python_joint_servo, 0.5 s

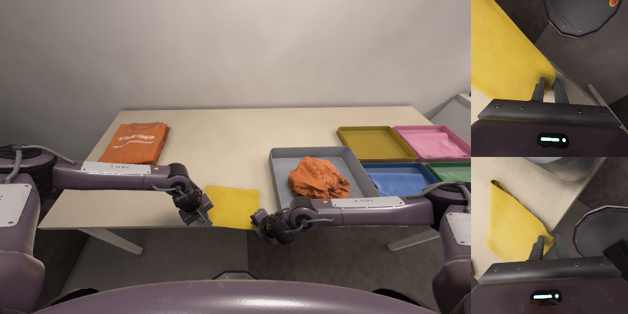R joints 62 48 -111 120 -32 -45 10, 347 -90 15, 32 24 -91, -73 -55 -41, 22. L joints 79 40 -117 108 -54 -19 11, 380 124 15, 5 -8 -100, -60 80 -9, 18. Torso joints 787. Base. Head 0 50. Camera 130 -16 697, 64 1 -77, 0 -100 -1
right.servo_j([1.086, 0.829, -1.929, 2.093, -0.558, -0.781, 0.173])
right.gripper.move(0.022)
left.servo_j([1.378, 0.691, -2.039, 1.885, -0.935, -0.330, 0.184])
left.gripper.move(0.018)
torso.move(0.787)
base.move(0.000, 0.000, 0.000)
head.move(0.001, 0.874)

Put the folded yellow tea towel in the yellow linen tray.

right.servo_j([1.091, 0.821, -1.917, 2.086, -0.576, -0.771, 0.187])
right.gripper.move(0.008)
left.servo_j([1.369, 0.670, -2.034, 1.862, -0.936, -0.329, 0.194])
left.gripper.move(0.008)
